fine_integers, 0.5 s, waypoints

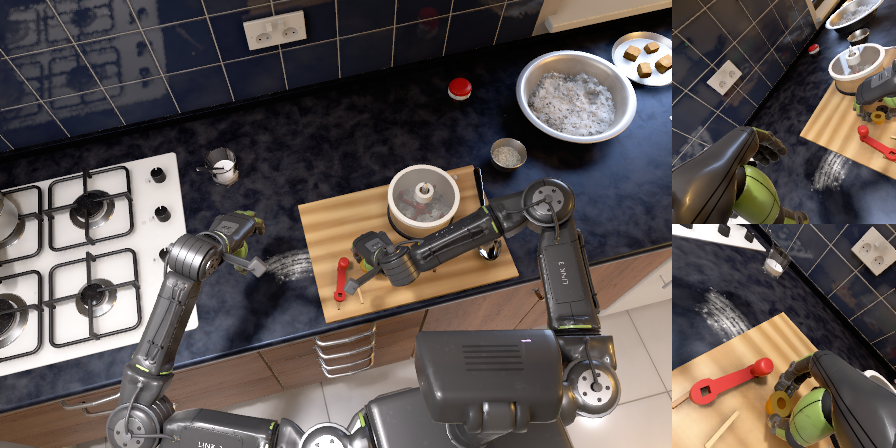R 442 43 52, 0 0 -100, 97 25 0, 25, tips 15 26 124, 24 66 125, 7 67 125, -9 40 60, -21 40 54. L 462 283 239, 0 -5 -100, -86 51 -3, 73, tips 15 -2 125, 21 -90 125, 4 -91 125, -13 -91 121, -28 -90 109. Base. Camera -39 186 1263, 44 -7 -89, -25 -97 -4
44213,4295,5198,19261,24777,-41,2488,1482,2640,12402,2385,6587,12497,657,6669,12487,-944,4025,6011,-2100,3986,5433,46205,28299,23865,15474,-27107,659,7297,1481,-248,12463,2116,-9036,12516,410,-9053,12521,-1258,-9133,12139,-2762,-9000,10853,0,0,0

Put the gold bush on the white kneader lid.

44257,4237,15348,19326,24829,0,1000,1583,3923,12038,2275,5928,12321,631,5911,12215,-993,4075,5731,-2100,4051,5197,46183,28307,23880,15476,-27105,647,7276,1525,-261,12388,2113,-9054,12514,415,-9032,12520,-1252,-9123,12119,-2756,-9017,10847,-1,16,0
